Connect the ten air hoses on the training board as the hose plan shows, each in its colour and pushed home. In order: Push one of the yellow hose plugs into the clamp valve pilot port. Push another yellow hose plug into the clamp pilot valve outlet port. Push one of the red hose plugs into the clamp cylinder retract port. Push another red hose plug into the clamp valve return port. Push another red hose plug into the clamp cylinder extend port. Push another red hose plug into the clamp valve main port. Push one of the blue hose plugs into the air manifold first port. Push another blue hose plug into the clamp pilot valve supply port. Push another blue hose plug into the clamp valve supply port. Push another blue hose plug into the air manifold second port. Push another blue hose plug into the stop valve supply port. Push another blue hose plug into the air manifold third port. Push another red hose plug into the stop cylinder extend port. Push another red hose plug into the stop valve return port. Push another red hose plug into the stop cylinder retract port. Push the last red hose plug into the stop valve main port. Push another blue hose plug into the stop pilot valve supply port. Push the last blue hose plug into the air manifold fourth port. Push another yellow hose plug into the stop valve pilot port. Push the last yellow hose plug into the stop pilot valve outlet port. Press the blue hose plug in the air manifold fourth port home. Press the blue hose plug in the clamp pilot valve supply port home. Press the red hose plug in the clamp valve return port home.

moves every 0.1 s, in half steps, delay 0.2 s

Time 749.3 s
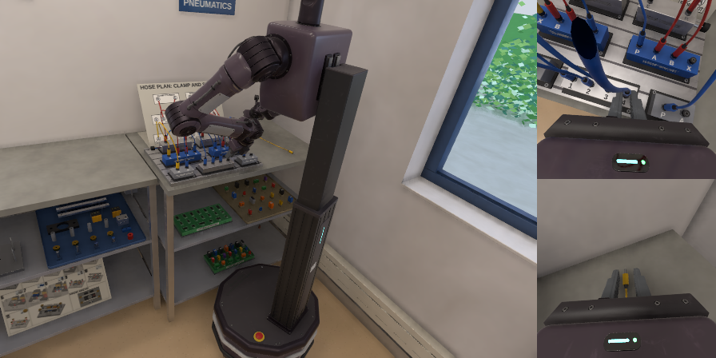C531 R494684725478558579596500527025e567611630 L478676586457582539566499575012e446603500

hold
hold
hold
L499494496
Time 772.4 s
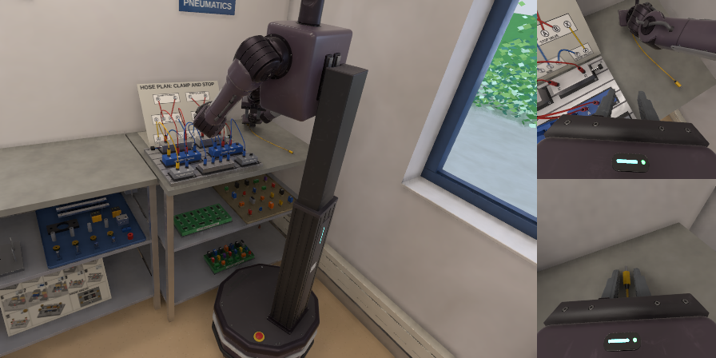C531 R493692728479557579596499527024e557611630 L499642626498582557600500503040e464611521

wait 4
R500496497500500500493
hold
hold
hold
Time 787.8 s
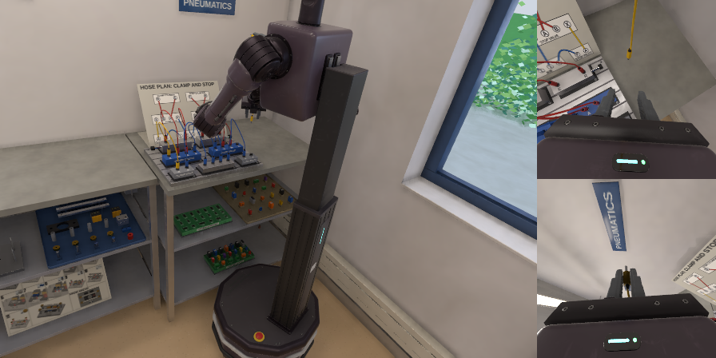C531 R489560671406486531490598514013e600611607 L499642626498582557600500503040e464610521

hold
hold
hold
hold
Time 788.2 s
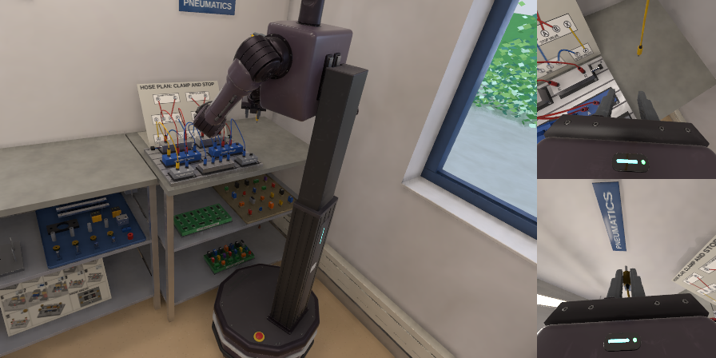C531 R489560671406486531490598514013e600611607 L499642626498582557600500503040e464610521

hold
hold
hold
hold
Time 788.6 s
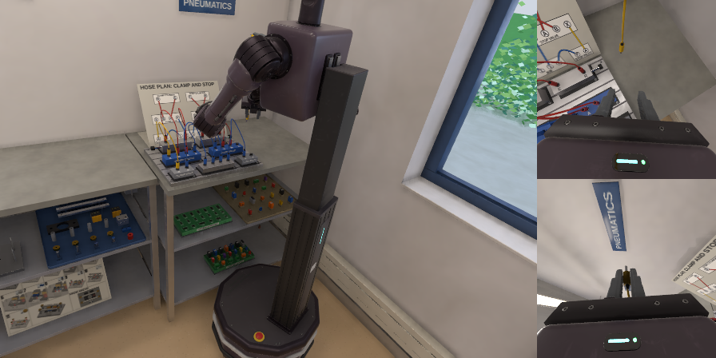C531 R489560671406486531490598514013e600611607 L499642626498582557600500503040e464610521

hold
hold
hold
hold
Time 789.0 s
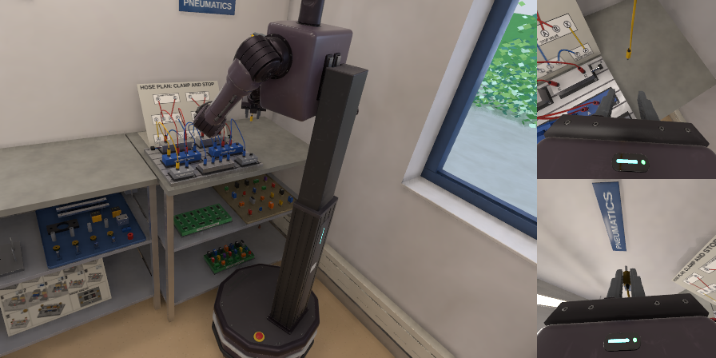C531 R489560671406486531490598514013e600611607 L499642626498582557600500503040e464610521

hold
hold
hold
hold
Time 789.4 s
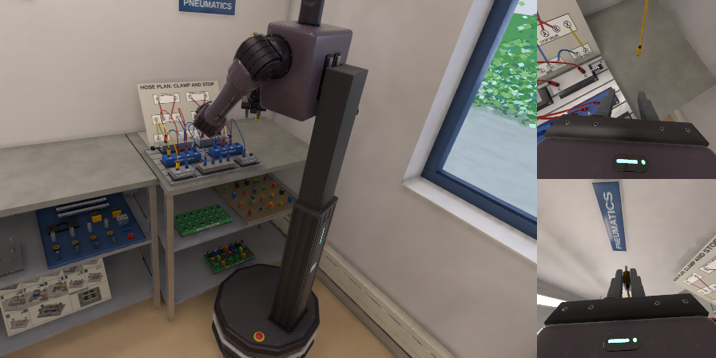C531 R489560671406486531490598514013e600611607 L499642626498582557600500503040e464610521

hold
hold
hold
hold
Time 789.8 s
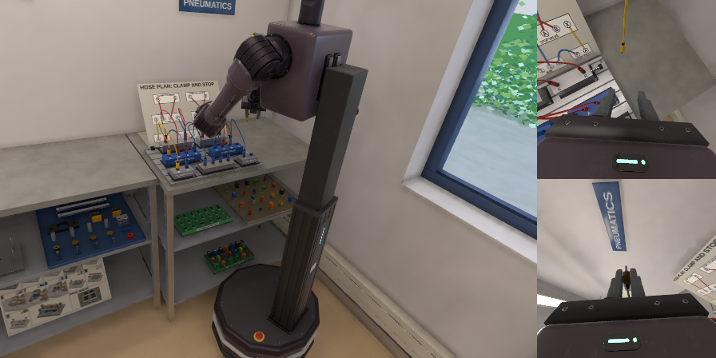C531 R489560671406486531490598514013e600611607 L499642626498582557600500503040e464610521

hold
hold
hold
hold
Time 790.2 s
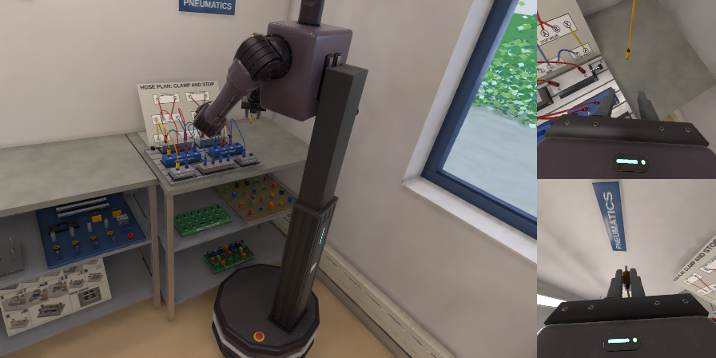C531 R489560671406486531490598514013e600611607 L499642626498582557600500503040e464610521

hold
hold
hold
hold
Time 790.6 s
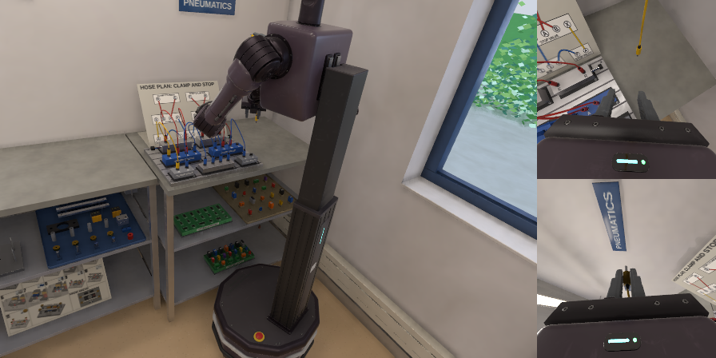C531 R489560671406486531490598514013e600611607 L499642626498582557600500503040e464610521

hold
hold
hold
hold
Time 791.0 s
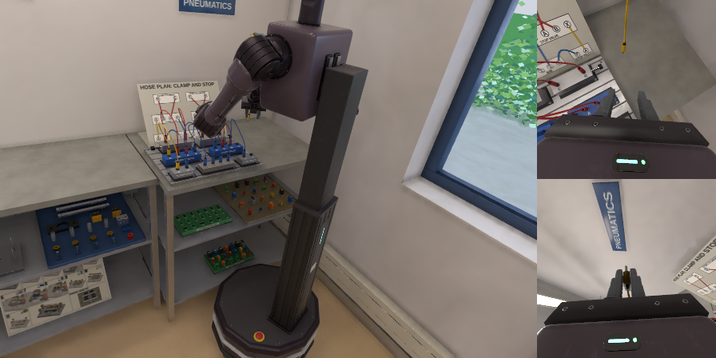C531 R489560671406486531490598514013e600611607 L499642626498582557600500503040e464610521

hold
hold
hold
hold
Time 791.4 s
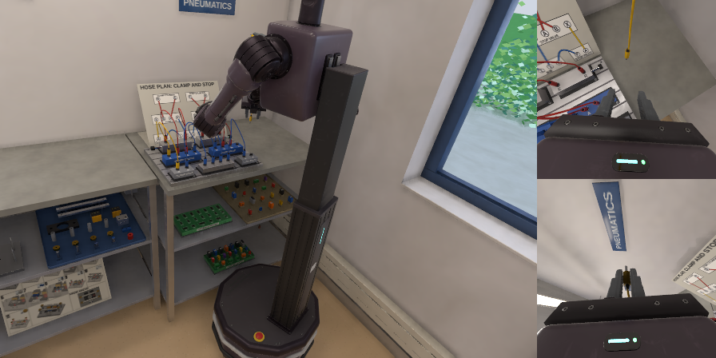C531 R489560671406486531490598514013e600611607 L499642626498582557600500503040e464610521

hold
hold
hold
hold
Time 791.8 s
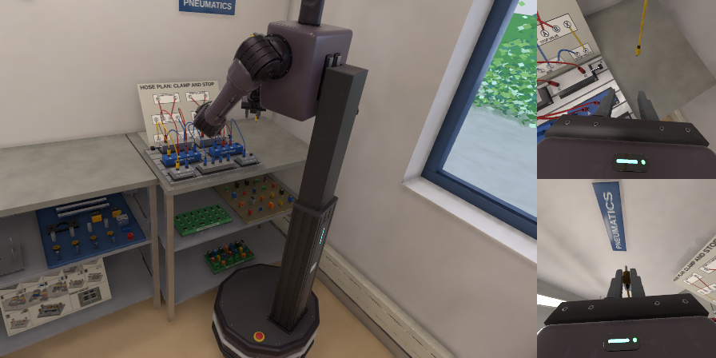C531 R489560671406486531490598514013e600611607 L499642626498582557600500503040e464610521

hold
hold
hold
hold
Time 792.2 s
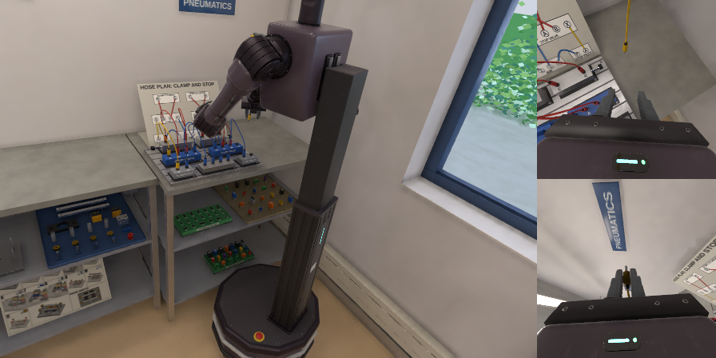C531 R489560671406486531490598514013e600611607 L499642626498582557600500503040e464610521

hold
hold
hold
hold
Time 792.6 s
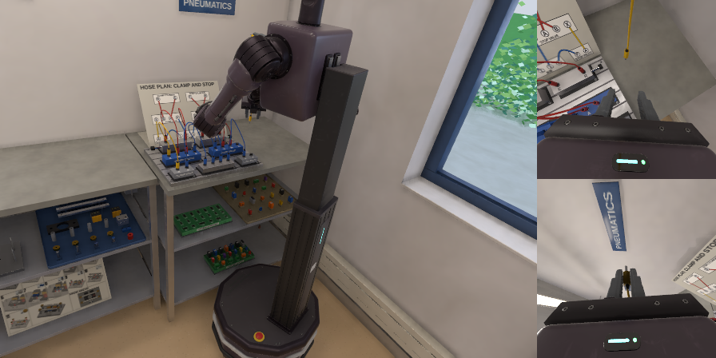C531 R489560671406486531490598514013e600611607 L499642626498582557600500503040e464610521

hold
hold
hold
hold
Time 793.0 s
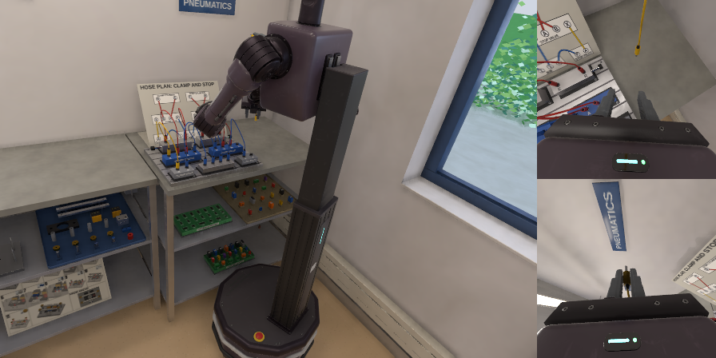C531 R489560671406486531490598514013e600611607 L499642626498582557600500503040e464610521

hold
hold
hold
hold
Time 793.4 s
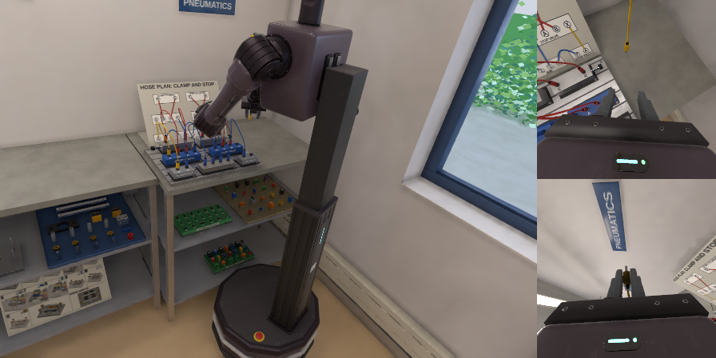C531 R489560671406486531490598514013e600611607 L499642626498582557600500503040e464610521

hold
hold
hold
hold
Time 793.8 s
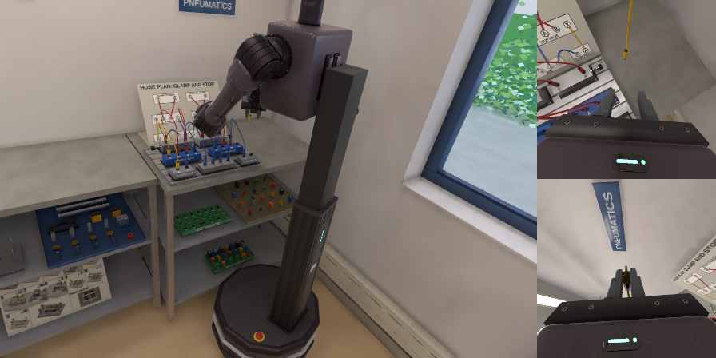C531 R489560671406486531490598514013e600611607 L499642626498582557600500503040e464610521

hold
hold
hold
hold
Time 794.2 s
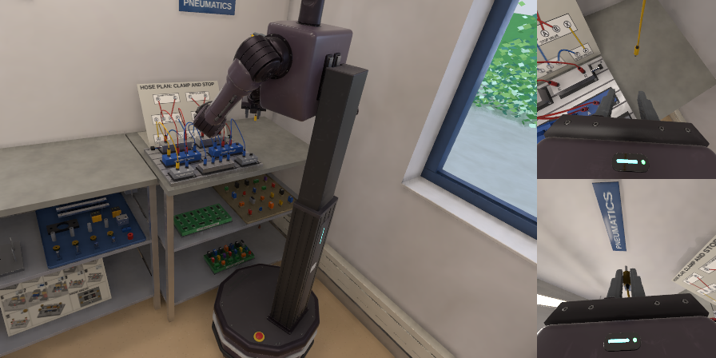C531 R489560671406486531490598514013e600611607 L499642626498582557600500503040e464610521

hold
hold
hold
hold
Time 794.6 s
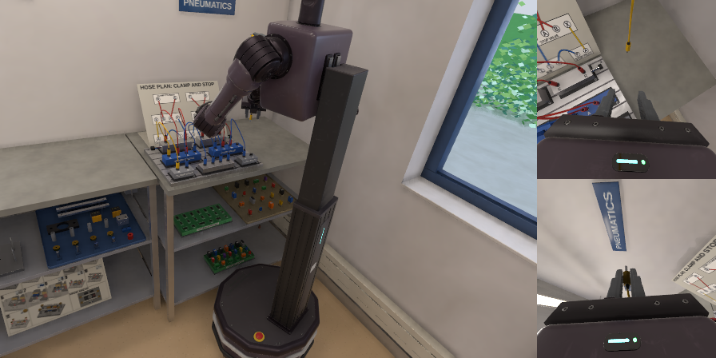C531 R489560671406486531490598514013e600611607 L499642626498582557600500503040e464610521

hold
hold
hold
hold
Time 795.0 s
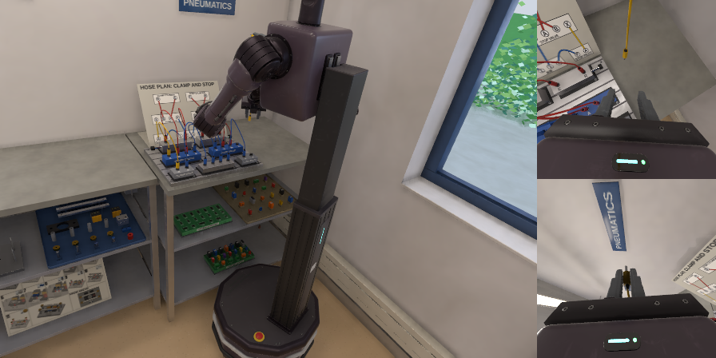C531 R489560671406486531490598514013e600611607 L499642626498582557600500503040e464610521

hold
hold
hold
hold
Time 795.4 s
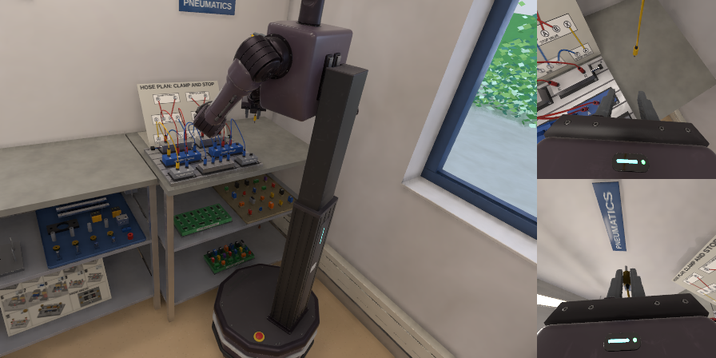C531 R489560671406486531490598514013e600611607 L499642626498582557600500503040e464610521

hold
hold
hold
hold
